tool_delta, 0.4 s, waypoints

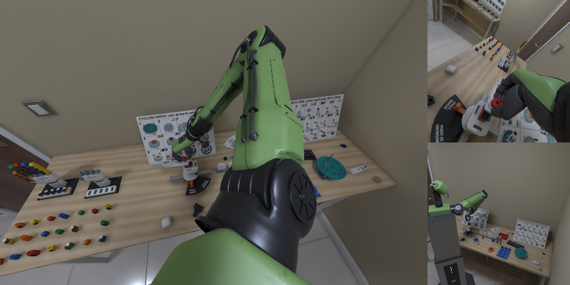R -139 565 378, 2 100 1, -98 3 -18, 18, tips 15 28 125, 23 63 125, 7 60 125, -10 43 56. Base. Head -58 50. Camera 772, 0 77 64, 100 0 0

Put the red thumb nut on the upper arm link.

R501500510500500500485t499507498i500498499m500495498r500500500 B500500500
